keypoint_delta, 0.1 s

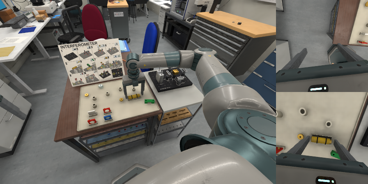R -25 562 484, 0 100 0, 96 0 28, 102. L -541 401 191, 0 100 0, 87 0 50, 128. Camera 1338, 0 74 67, 100 0 0

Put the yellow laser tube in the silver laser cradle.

R500510500500501499500501499 L500500500
